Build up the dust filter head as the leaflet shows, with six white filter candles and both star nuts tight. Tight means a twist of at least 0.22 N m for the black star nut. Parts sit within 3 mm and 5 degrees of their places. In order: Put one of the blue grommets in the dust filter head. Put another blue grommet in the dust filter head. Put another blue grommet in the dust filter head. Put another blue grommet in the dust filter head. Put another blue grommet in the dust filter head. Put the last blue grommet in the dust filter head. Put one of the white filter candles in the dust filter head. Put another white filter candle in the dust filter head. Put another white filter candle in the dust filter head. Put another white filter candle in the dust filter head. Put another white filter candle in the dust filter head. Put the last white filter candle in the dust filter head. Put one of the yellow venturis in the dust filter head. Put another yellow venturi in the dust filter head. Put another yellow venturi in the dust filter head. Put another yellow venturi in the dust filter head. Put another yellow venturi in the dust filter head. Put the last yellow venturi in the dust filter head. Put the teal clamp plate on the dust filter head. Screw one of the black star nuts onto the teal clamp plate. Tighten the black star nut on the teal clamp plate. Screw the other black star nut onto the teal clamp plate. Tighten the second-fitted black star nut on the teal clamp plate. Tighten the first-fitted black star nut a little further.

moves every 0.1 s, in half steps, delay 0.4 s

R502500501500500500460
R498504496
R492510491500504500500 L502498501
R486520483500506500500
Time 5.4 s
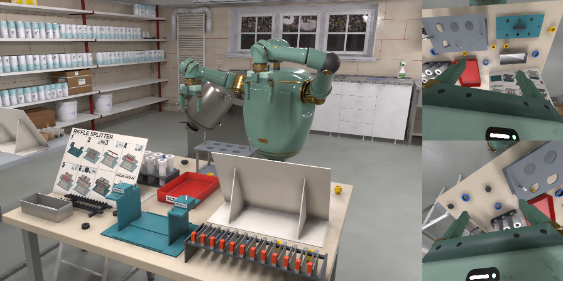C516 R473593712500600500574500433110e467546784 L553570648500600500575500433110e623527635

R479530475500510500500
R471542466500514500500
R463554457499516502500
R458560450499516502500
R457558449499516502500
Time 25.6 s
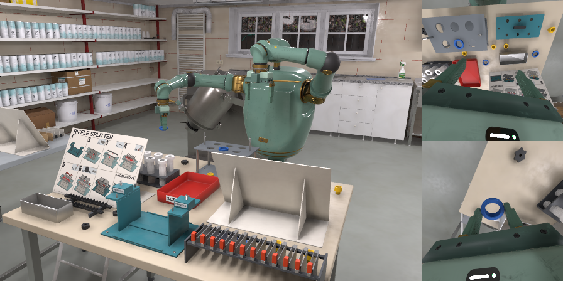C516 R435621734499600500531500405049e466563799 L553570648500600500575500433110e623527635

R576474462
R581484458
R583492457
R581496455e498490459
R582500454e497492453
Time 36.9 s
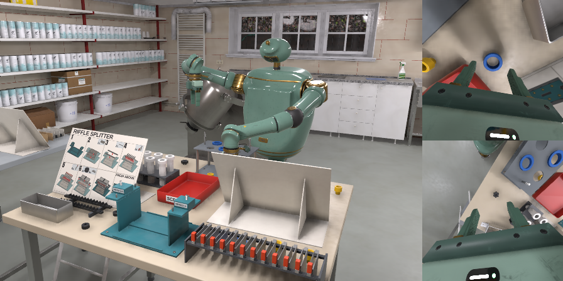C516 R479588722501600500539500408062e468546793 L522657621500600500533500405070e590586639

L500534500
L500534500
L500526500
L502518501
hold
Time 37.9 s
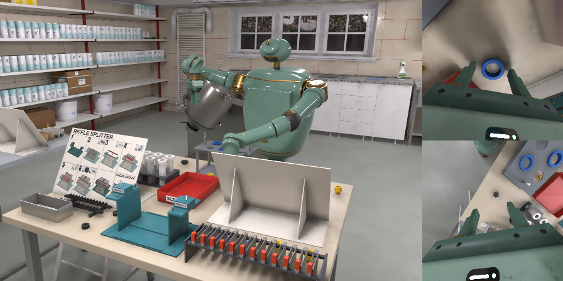C516 R479588722501600500539500408062e468546793 L522667621500600500532500405070e588591642

L500498500
L502498501500500500495
hold
L500500500500500500495
hold
L502498501500500500495
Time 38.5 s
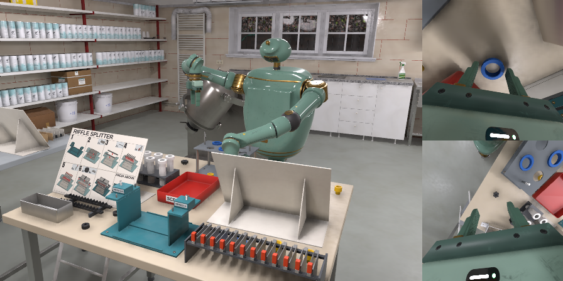C516 R479588722501600500539500408062e468546793 L522667621500600500532500405060e588591642

hold
L501498498500500500495
L500500500
L500500503500500500495
hold
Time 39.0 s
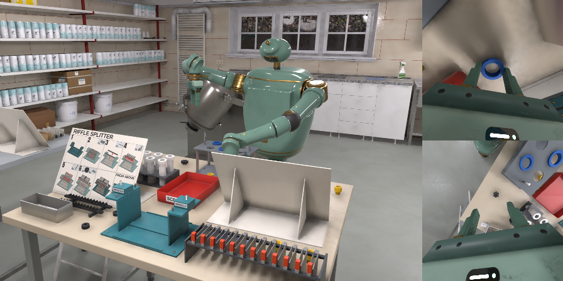C516 R479588722501600500539500408062e468546793 L522667621500600500532500405048e588591642

hold
L501488498
L500476500
L500462500
L500448500
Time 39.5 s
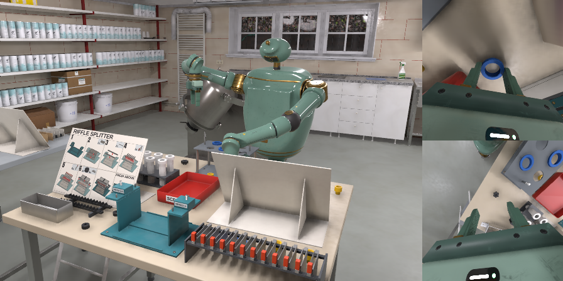C516 R479588722501600500539500408062e468546793 L522667621500600500532500405048e588591642

L502430501
L500416503e512450479
L502410501
L502410504
L501410506
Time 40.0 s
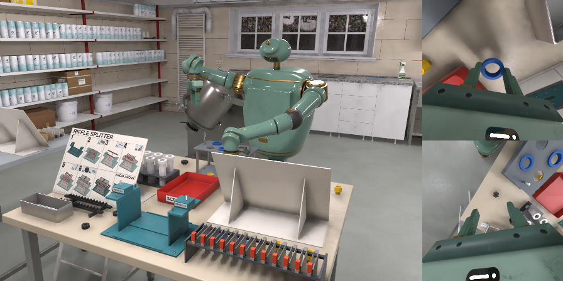C516 R479588722501600500539500408062e468546793 L522659621500600500533500405048e590587639

L500412510
L501416521
L504420532
L504428545
L503440559
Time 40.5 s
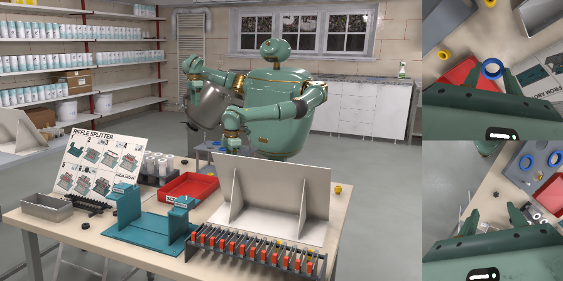C516 R479588722501600500539500408062e468546793 L522635621500600500532500405048e593574635

L503452575
L504464583
L504480586
L503494588
L501500589
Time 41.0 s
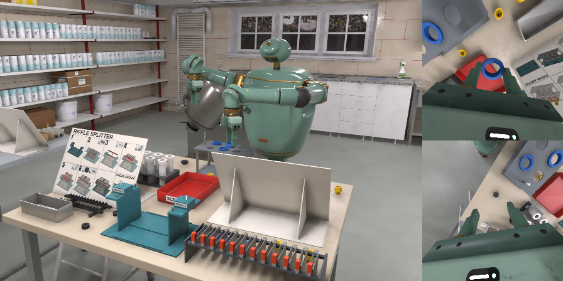C516 R479588722501600500539500408062e468546793 L522614632500600499533499405048e595562633

L500502591
L503502591
L507502592
L506504590
L503510588503498500500
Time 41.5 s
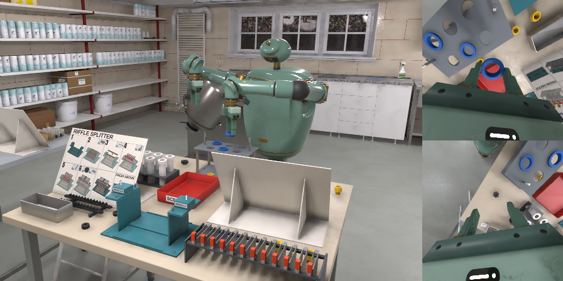C516 R479588722501600500539500408062e468546793 L523609655500600499533499405048e593555636

L501526574
L501542555
L500552534
L502552517
L502544507
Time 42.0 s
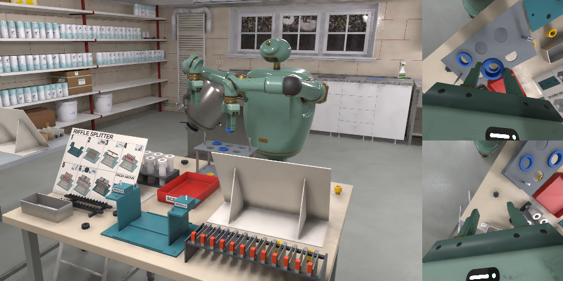C516 R479588722501600500539500408062e468546793 L524610678500600499533500406048e585552642

L499536502
L499526502
L500516500
L501508498
hold
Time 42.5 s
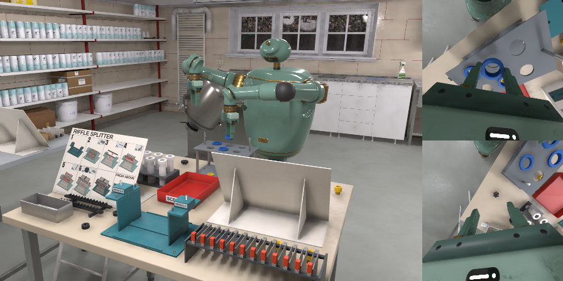C516 R479588722501600500539500408062e468546793 L524624689500600501533500406048e580559644

hold
hold
hold
L501502498
L503506497499500502500
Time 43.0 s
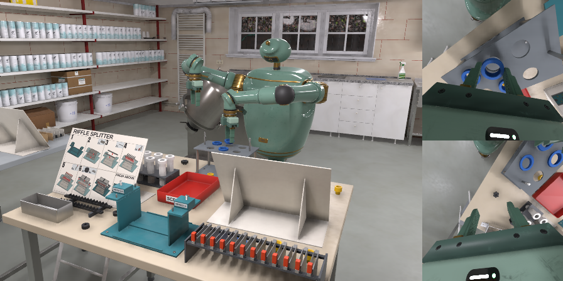C516 R479588722501600500539500408062e468546793 L523628689500600501533501406048e580562644

L503508497
L503508500
L503506500
L500506500
L500506500
L500506503
L500506503
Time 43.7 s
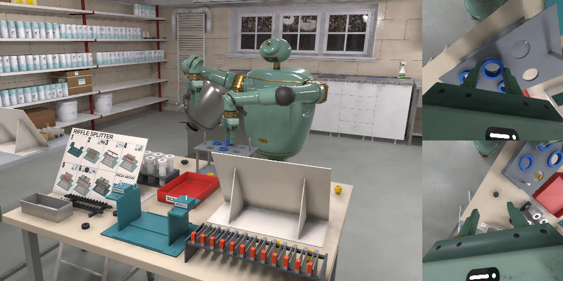C516 R479588722501600500539500408062e468546793 L524630688500600500533500406048e580563644

L500506500
L501508498
L503508500
L503508500
L501508498
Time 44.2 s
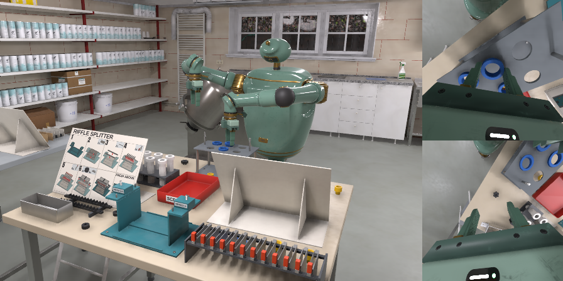C516 R479588722501600500539500408062e468546793 L524632688500600500533500406048e580564644

L500500500
hold
hold
hold
hold
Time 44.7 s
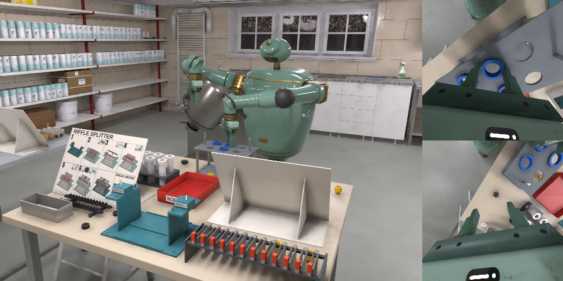C516 R479588722501600500539500408062e468546793 L524634688500600500533500406048e580566644

hold
L503500500500500500514
hold
hold
hold
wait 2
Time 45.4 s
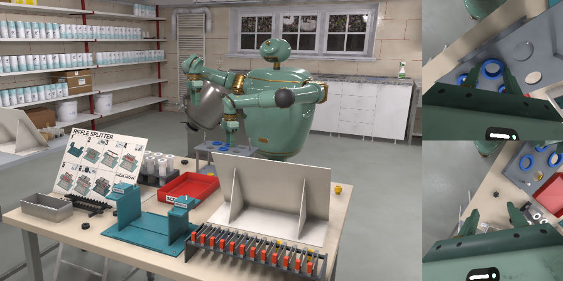C516 R479588722501600500539500408062e468546793 L524634688500600500533500406048e580565644

L500488500
L500474500
L502458501
L502444501
L503426497
L507416488
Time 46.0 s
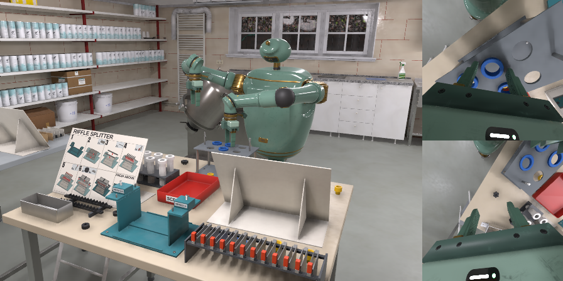C516 R479588722501600500539500408062e468546793 L524632688500600500533500406062e580565644

L523426472
L541446453498498499500
L555470439
L563488433501498498508e575502453
L567498431501496498500e578510456
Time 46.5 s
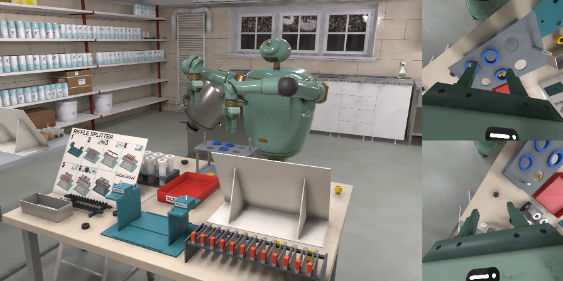C516 R479588722501600500539500408062e468546793 L525614686499600500533500406062e583553643

L569502430e582510461
L567502431500496497500e582510467
L565502431
L561500429498498499500
L560500430498496499500
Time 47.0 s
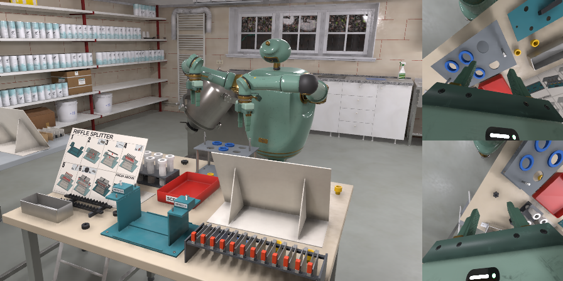C516 R479588722501600500539500408062e468546793 L541608669499600500536500407070e601549633

L561498429
L564498429501498498500
L566500430501496498500
L566500430498496499500
L564502429
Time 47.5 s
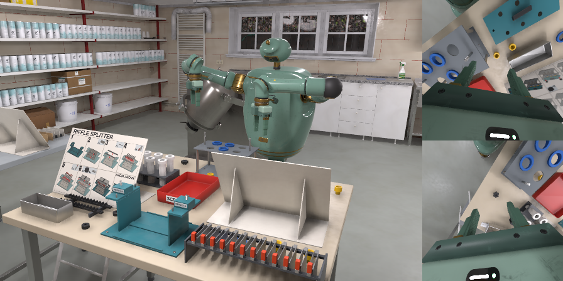C516 R479588722501600500539500408062e468546793 L558608649499600500538500408070e624551626

L563502430498498499500
L565502431498496499500
L565502431
L566500433501498498500
L566502433501496498500
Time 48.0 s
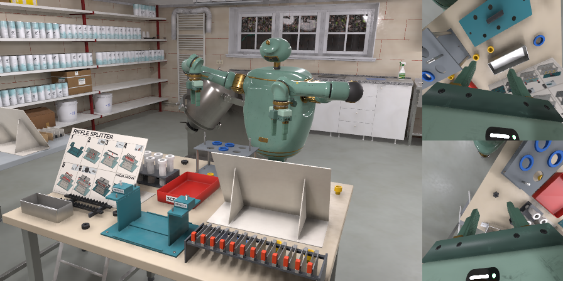C516 R479588722501600500539500408062e468546793 L576608630500600500540500409070e647555626

L563508433498496499500
L559514435
L557528438498496499500
L554542438
L546554444
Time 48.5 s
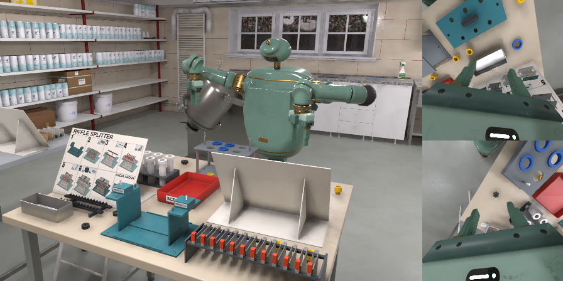C516 R479588722501600500539500408062e468546793 L594608610500600501543501410070e662560630

L537566455497496500500
L528576469
L521584478500498500500
L510590488
L502592494
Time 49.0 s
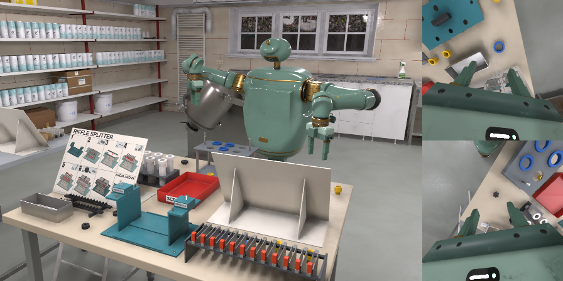C516 R479588722501600500539500408062e468546793 L608619594500600501545500411070e669564633

L500584500
L497574503
L497560503
L500546503
L500532503
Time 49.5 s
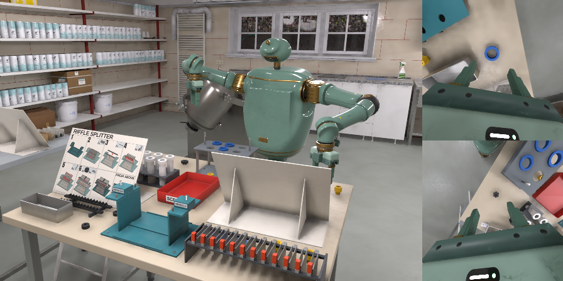C516 R479588722501600500539500408062e468546793 L612641589501600501547501412070e668571632

L500520503
hold
L502502501
hold
hold
